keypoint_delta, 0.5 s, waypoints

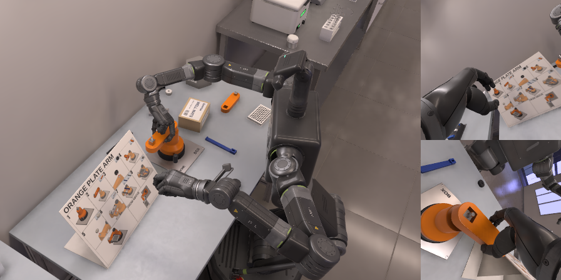R -119 1250 1192, -18 94 -30, 87 1 -49, 48, tips 16 13 124, 25 76 125, 6 76 125, -10 43 56, -22 41 51. L -70 1051 777, -49 85 21, 78 53 -33, 30, tips 15 -24 124, 24 -69 126, 6 -69 125, -10 -40 66, -22 -40 59. Base. Camera 1423, 5 73 69, 100 -7 0

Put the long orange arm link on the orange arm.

R499509501513499493488499507t501533492i498484497m500484495r500500500l501499501 L500500500500500499500500499t500500501i501500500m500500500r500500500l500500500 B500500500
